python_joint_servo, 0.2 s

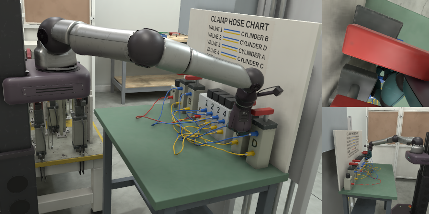R joints 63 89 70 54 128 -68 -85, 627 -275 981, 40 78 -48, -16 -46 -88, 0, tips 13 37 105, 18 58 108, 7 45 63, -11 42 56, -22 42 51. Torso joints 845. Base. Camera -161 -1027 1393, 49 81 -33, 86 -50 7
arm.servo_j([1.100, 1.545, 1.224, 0.938, 2.232, -1.182, -1.478])
arm.gripper.move(0.000)
arm.move_thumb(0.013, 0.037, 0.105)
arm.move_index(0.018, 0.058, 0.108)
arm.move_middle(0.007, 0.045, 0.063)
arm.move_ring(-0.011, 0.042, 0.056)
arm.move_little(-0.022, 0.042, 0.051)
torso.move(0.845)
base.move(0.000, 0.000, 0.000)

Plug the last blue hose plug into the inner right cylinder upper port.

arm.servo_j([1.106, 1.541, 1.229, 0.943, 2.235, -1.189, -1.488])
arm.move_thumb(0.013, 0.036, 0.105)
arm.move_index(0.018, 0.059, 0.108)
arm.move_ring(-0.011, 0.043, 0.056)
arm.move_little(-0.022, 0.041, 0.051)
base.move(0.000, 0.000, 0.001)
